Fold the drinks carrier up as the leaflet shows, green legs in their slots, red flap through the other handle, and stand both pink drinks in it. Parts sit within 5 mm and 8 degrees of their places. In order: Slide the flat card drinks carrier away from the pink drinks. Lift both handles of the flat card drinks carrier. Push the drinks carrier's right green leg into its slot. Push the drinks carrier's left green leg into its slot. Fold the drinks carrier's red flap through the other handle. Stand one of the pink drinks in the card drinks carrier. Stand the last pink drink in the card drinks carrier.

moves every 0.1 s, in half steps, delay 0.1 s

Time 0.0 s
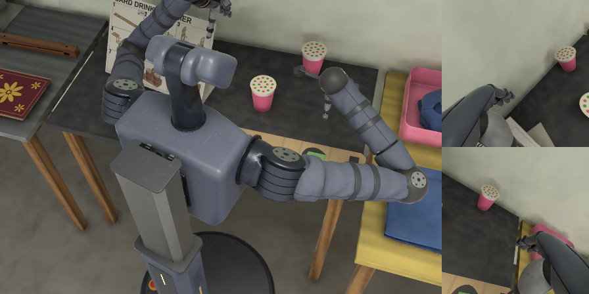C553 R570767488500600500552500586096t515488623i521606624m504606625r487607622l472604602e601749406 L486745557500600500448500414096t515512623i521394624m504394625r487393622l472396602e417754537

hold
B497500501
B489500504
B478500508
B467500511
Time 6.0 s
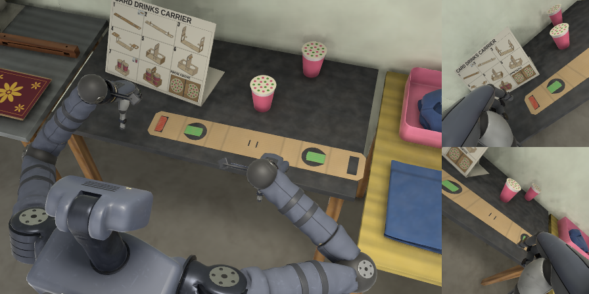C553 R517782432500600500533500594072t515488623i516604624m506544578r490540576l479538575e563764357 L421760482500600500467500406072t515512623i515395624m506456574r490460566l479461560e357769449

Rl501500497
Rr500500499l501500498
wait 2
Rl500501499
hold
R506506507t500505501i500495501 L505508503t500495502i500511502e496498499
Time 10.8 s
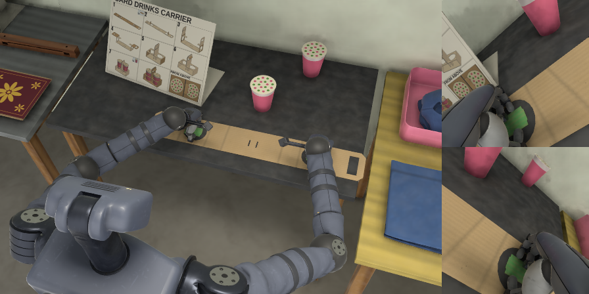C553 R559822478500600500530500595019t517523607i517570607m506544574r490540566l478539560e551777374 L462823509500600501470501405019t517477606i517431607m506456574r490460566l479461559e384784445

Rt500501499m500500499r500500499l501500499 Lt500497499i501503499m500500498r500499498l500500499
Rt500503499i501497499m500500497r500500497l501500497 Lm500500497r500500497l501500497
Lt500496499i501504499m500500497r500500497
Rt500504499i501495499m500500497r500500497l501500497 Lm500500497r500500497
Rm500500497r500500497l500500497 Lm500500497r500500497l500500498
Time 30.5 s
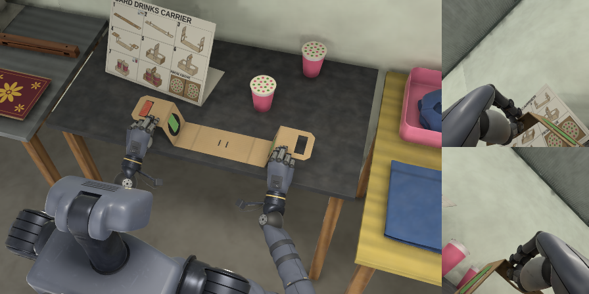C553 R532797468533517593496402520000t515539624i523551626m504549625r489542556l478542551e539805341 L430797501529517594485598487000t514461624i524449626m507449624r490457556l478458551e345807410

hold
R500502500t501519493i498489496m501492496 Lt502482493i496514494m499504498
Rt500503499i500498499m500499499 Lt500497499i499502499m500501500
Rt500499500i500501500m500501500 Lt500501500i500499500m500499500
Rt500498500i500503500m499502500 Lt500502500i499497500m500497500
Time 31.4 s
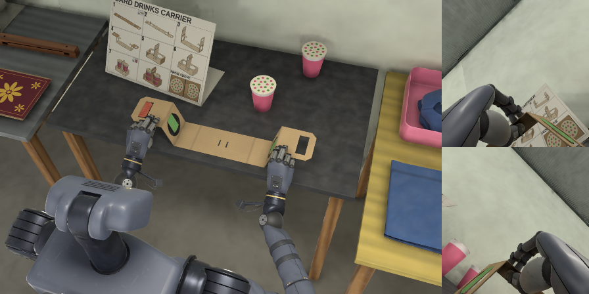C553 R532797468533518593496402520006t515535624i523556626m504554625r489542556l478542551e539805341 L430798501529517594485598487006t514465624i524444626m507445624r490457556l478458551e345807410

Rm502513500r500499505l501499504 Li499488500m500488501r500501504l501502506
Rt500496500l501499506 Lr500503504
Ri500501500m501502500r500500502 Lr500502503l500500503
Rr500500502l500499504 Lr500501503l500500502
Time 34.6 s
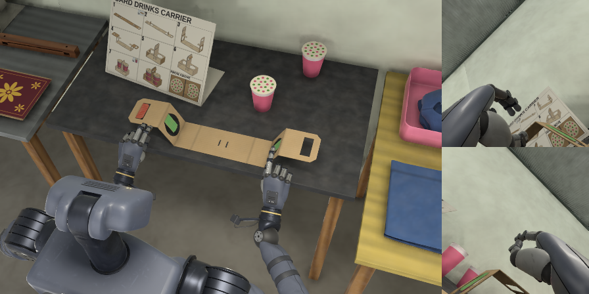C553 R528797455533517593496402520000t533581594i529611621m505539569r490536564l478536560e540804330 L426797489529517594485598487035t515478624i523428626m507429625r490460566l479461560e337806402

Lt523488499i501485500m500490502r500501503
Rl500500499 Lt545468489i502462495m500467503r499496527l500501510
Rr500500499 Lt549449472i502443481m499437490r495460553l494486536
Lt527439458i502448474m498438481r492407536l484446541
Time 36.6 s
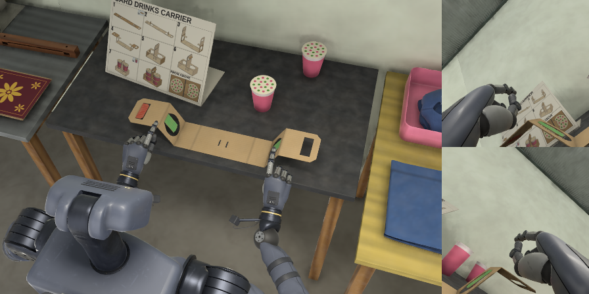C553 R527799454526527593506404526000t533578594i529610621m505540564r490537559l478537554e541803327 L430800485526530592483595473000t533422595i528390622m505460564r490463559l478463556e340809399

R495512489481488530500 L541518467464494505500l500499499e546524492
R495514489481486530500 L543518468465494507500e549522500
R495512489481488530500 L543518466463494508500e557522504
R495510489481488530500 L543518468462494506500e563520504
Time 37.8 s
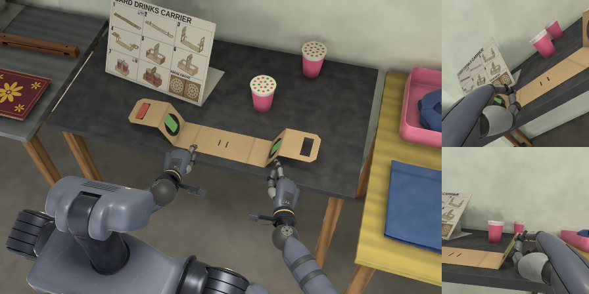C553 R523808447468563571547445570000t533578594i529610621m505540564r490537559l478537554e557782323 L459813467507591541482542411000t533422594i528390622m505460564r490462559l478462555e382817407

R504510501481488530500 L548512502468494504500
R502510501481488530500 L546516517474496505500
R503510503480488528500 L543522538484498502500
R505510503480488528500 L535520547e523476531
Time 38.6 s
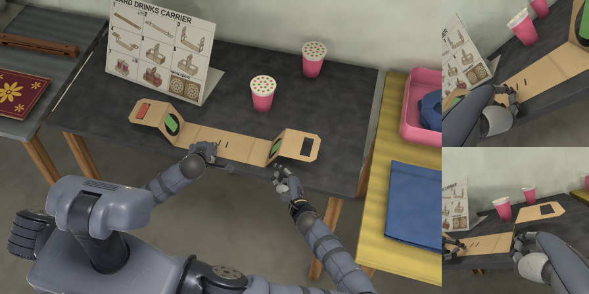C553 R522812447430557544546489588000t533578594i529610621m505540564r490537559l478537554e567762333 L474819473502599516486516402000t533422594i528390622m505460564r490462559l478462555e401810416

R501510502487492520500 L500500500
R502506499490494511500
hold
hold
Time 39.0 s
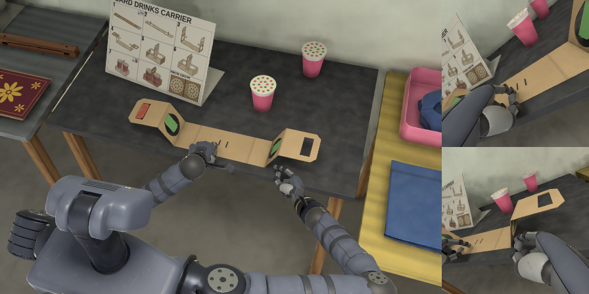C553 R523813447421550536543502590000t533578594i529610621m505540564r490537559l478537554e569753340 L474819473502599516486516402000t533422594i528390622m505460564r490462559l478462555e401810416

R498500501500500500500
hold
R500500506 L501502502
R505500528 L505508511
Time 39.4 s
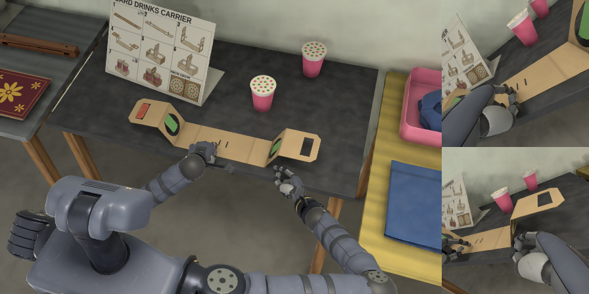C553 R523814447421550535542503591000t533578594i529610621m505540564r490537559l478537554e569752340 L474819473502599516486516402000t533422594i528390622m505460564r490462559l478462555e401810416

R510498555 L509512520
R512500569 L509516518
R511500567 L504516509
R506498540
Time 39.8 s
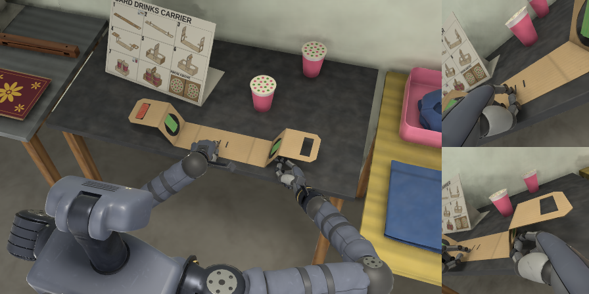C553 R524813457421550535542503591000t533578594i529610621m505540564r490537559l478537554e568752350 L476821476502599516486516402000t533422594i528390622m505460564r490462559l478462555e402809417

hold
R502500499
L500506500
Li501501500
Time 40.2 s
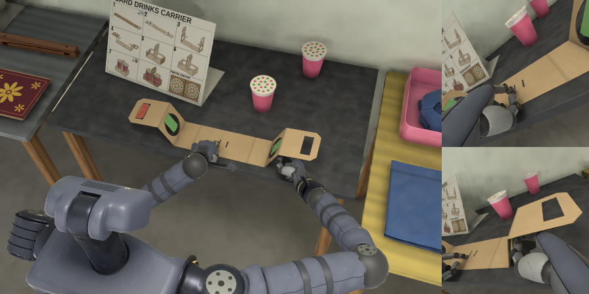C553 R525813462421550535542503591000t533578594i529610621m505540564r490537559l478537554e567751355 L476822476502599516486517402000t533422594i529388621m505460564r490462559l478462555e402809417

Li501502500
R489504505499498502500
R470508512496496509500 Li500503501
R458508515494492516500
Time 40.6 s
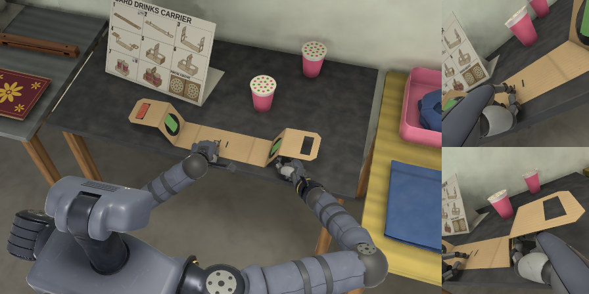C553 R524814463420549534541505591000t533578594i529610621m505540564r490537559l478537554e567751356 L476822476502599517486517402000t533422594i529388620m505460564r490462559l478462555e402809416

R464502513490486519500
R474492513488482518500e486474549 Li500504502
R482486511486480518500
R485478506487486514500i500499500 Li500504502
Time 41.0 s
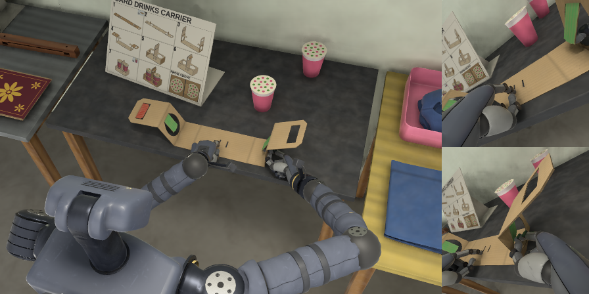C553 R516813465411539521530516594000t533578594i529610621m505540564r490537559l478537554e564749365 L476822476502599517486517402000t533422594i529389621m505460564r490462559l478462555e402809416

R488466503491496504500 Li500504501
R488458501495506497500
R484456500500516492500i501500500 Li500504501
R474460503504524491500
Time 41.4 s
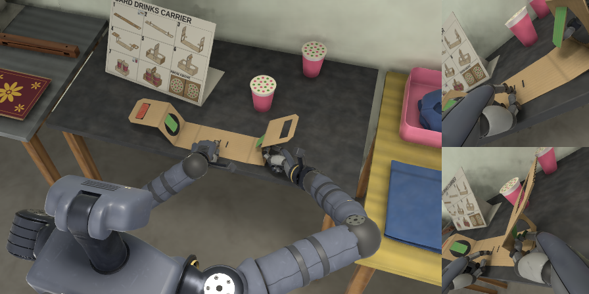C553 R514805465410538519529523593000t533578594i528609621m505540564r490537559l478537554e563741368 L476822477502599517486517402000t533422594i529389621m505460564r490462559l478462555e401809416

R465464507508530490500 Li500505502
R457472511506530490500
R452478515500528492500
R449484517494520491500
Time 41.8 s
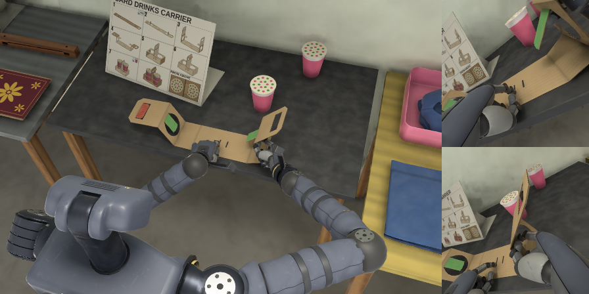C553 R506799468419544539550517585000t533578594i528610621m505540564r490537559l478537554e565745362 L476822476502599517486517402000t533422594i529390621m505460564r490462559l478462555e401809416

R447490518488512487500
R451496517484508479500 Li500505502
R460502514483506473500i502500500e472450565 Le500502500
R470506512484502469500
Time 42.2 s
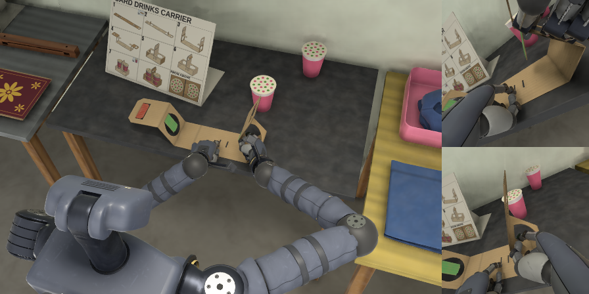C553 R496797471429557542560518578000t533578594i528610621m505540564r490537559l478537554e562744370 L476822477502599517486517402000t533422594i529390621m505460564r490462559l478462555e401809416

R478506510484496469500
R484508508484490471500
R491508506485484473500
R495508503483480473500
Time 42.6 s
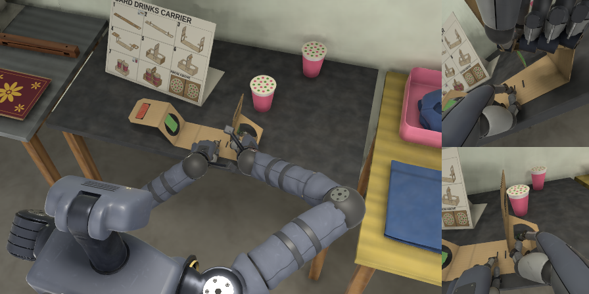C553 R492800473442576531561514578000t533578594i529610621m505540564r490537559l478537554e555733382 L476822477502599517486517402000t533422594i529390621m505460564r490462559l478462555e402809416

R495506505483478475500
R493508506485478475500e468470529 Li500505502
R493510504485478475500i500499500e472480526
R493510504483478473500e466478529
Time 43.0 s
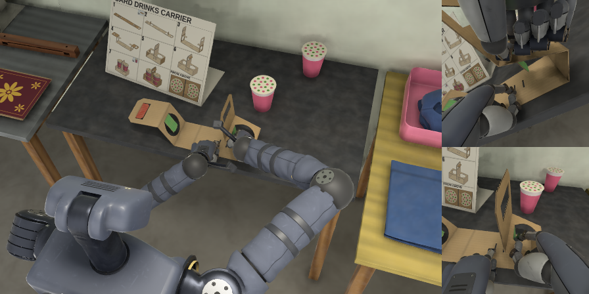C553 R491802473455588513550513586000t533578594i530610621m505540564r490537559l478537554e549724389 L476822477502599517486517402000t533422594i529390621m505460564r490462559l478462555e402809417

R493508506481478474500e463482532
R493510506479480476500i500499501e470500528
R495510505479482476500e471510530
R495512505477482477500i500499501e465504532
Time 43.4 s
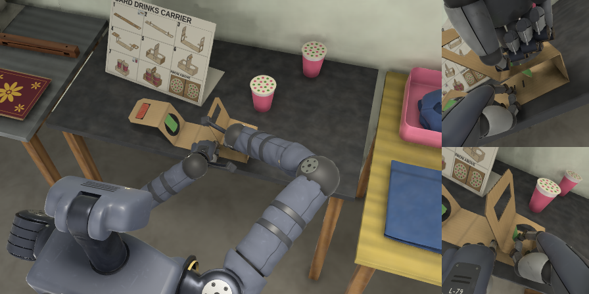C553 R490804473471595493539518590000t533578594i529610621m505540564r490537559l478537554e542721395 L476822477503599517486517402000t533422594i529390622m505460564r490462559l478462555e402810417

R496510507477482477500e456500536
R495508505483486482500e464500528
R497504503492494492500
Ri500501500
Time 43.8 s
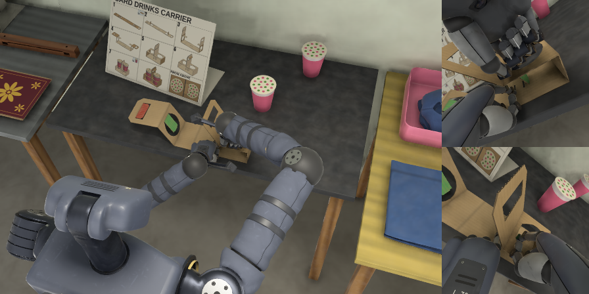C553 R490806474487596477532526591000t533578594i529609622m505540564r490537559l478537554e534721402 L476822477503599517486517402000t533422594i529390622m505460564r490462559l478462555e402809417

L499506498
Ri500501499
Ri500499500
hold
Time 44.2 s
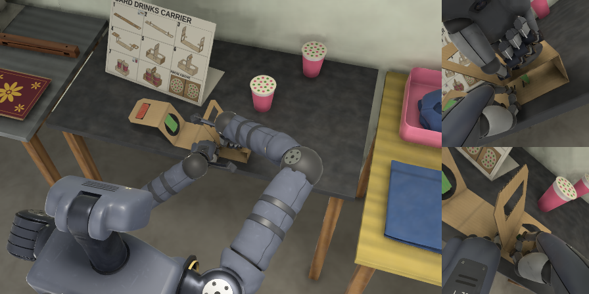C553 R490806474487596477532526591000t533578594i528610622m505540564r490537559l478537554e533722402 L476822477502599517486517402000t533422594i529390622m505460564r490462559l478462555e401809416

R497500503i501500500 Li499505501
R491500504
R489500505i501501499
R493500504
hold
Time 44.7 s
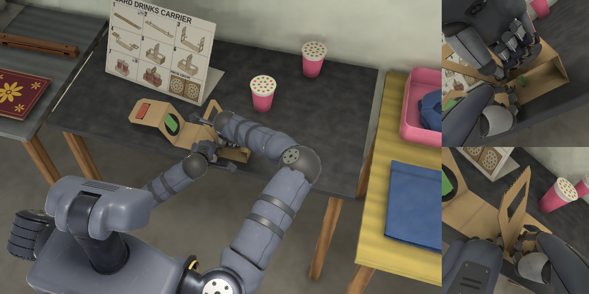C553 R489806474487596477533526591000t533578594i528609622m505540564r490537559l478537554e532722403 L476822477502599517486517402000t533422594i529390621m505460564r490462559l478462555e401809416

hold
R498502501i502501499
hold
Ri502501500 Li500506502
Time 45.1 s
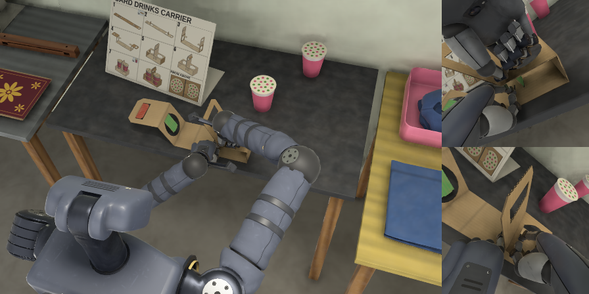C553 R488806474487596477533526591000t533578594i528609621m505540564r490537559l478537554e532722403 L476822477503599517486517402000t533422594i529390621m505460564r490462559l478462555e401809416

R499502502i501499500
Ri501500500
hold
Ri501500500
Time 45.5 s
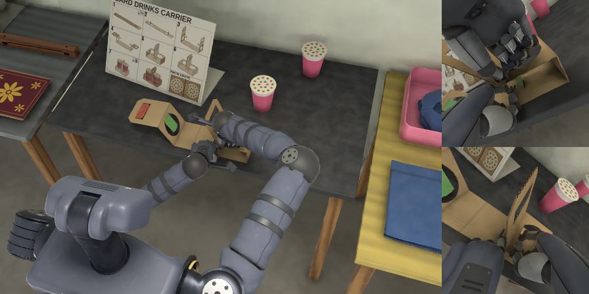C553 R488806475487596477533526591000t533578594i528609621m505540564r490537559l478537554e532722403 L476822477503599517486517402000t533422594i529390621m505460564r490462559l478462555e401809416

R498502501 Li499506502
R498506501
R500512500i502500501 Li499506503
R500516500
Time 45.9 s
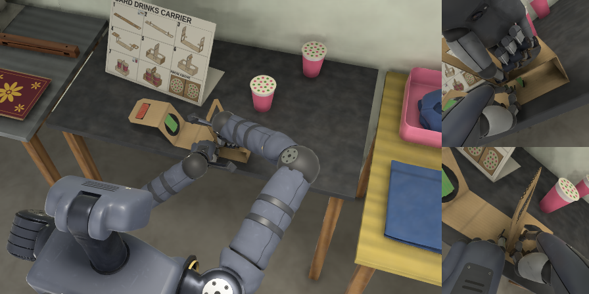C553 R488807475487596477533526591000t533578594i528609621m505540564r490537559l478537554e532722403 L476822477503599517486517402000t533422594i529391621m505460564r490462559l478462555e401809416

R500514500i502501500 Li499505502
Ri502501500 Li499505502
hold
Rt499499503i502501500
R500506500i502502499 Li499504501
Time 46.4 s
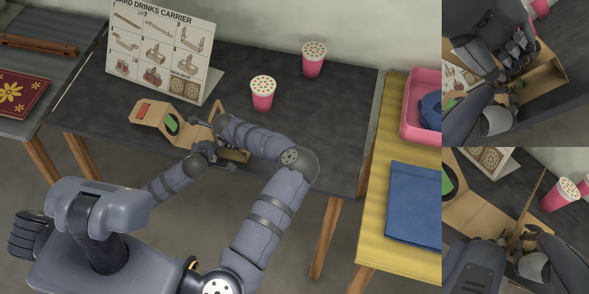C553 R488808475487597478533525591000t533579592i529611622m505540564r490537559l478537554e532723404 L476822476503599517486517402000t533422594i529390622m505460564r490462559l478462555e401809416

R501500502t499499504
R502496501t500498504
R502496501t500498504i502502499 Li499505502
R500498500
Rt500498503
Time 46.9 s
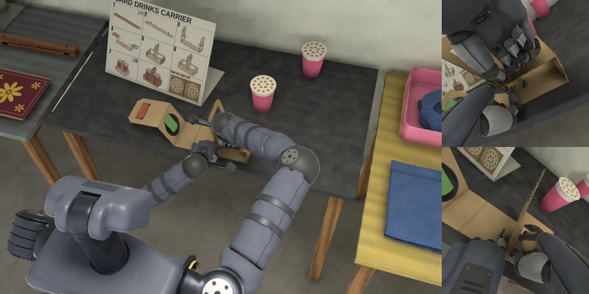C553 R488808475487597478533526591000t533579594i529612621m505540564r490537559l478537554e532723403 L476822476503599517486517402000t533422594i528390621m505460564r490462559l478462555e401809416

Ri501500499 Li500505501
Rt500498502
Ri501499500
Ri501498500
R500508500i501497501
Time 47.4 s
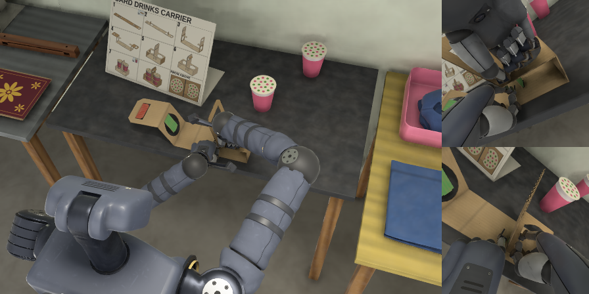C553 R488807475487596477533526591000t532578595i529612620m505540564r490537559l478537554e532723403 L476822477503599517486517402000t533422594i529390621m505460564r490462559l478462555e401809416

R500514500
R499514498i500497501
Rt500499502i500498501
R500512500
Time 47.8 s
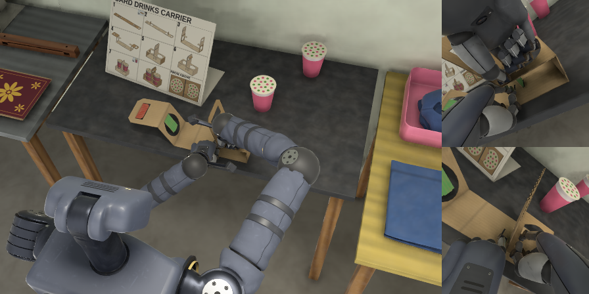C553 R488808475487597478533525591000t532578594i529610621m505540564r490537559l478537554e532723403 L476822476503599517486517402000t533422594i529390621m505460564r490462559l478462555e401809416

Ri501498501 Li499505502
Ri501499500
R502512499t501498504i501500500
R502514501
R502514501496500499500
hold
Rt500498505i501501500
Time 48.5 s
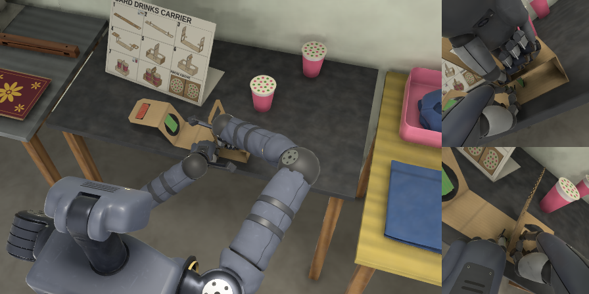C553 R488808475487597479533524591000t533579593i529609622m505540564r490537559l478537554e532723403 L476822476503599517486517402000t533422594i529390621m505460564r490462559l478462555e401809416

hold
R502512499t500497506
R502504499i501501500
R504498499t501496507
R502498499
Ri501500499 Li500505502
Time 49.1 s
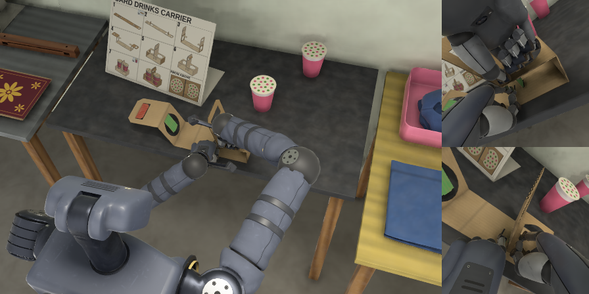C553 R488808475487597478533525591000t533579594i529610622m505540564r490537559l478537554e532723403 L476822476503599517486517402000t533422594i529390621m505460564r490462559l478462555e401809416

hold
Rt500497504i501501499 Li500504502
hold
Ri500501500
Rt500497503
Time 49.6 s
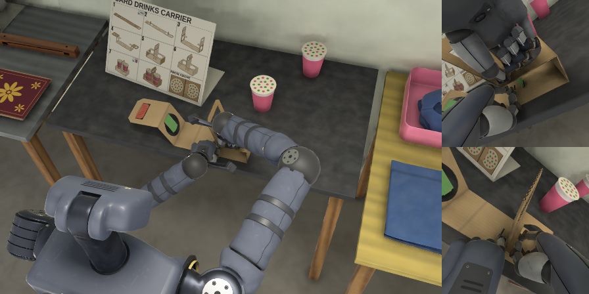C553 R488807475487597478533526591000t533578596i529610621m505540564r490537559l478537554e532723403 L476822476503599517486517402000t533422594i529390622m505460564r490462559l478462555e401809416

R500510500 Li500503501
R500516500e495502503
R500516500t500497503
Ri501499500 Li500503501
hold
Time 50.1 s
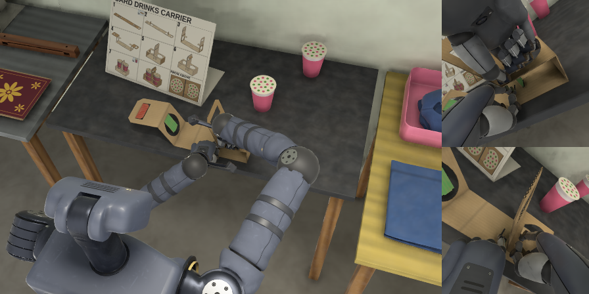C553 R488808474487597478533525591000t533578594i529611621m505540564r490537559l478537554e532723403 L476822476503599517486517402000t533422594i529390622m505460564r490462559l478462555e401810416

hold
R502506499t500497505
R504500499
hold
R502500499t500498504i501500501
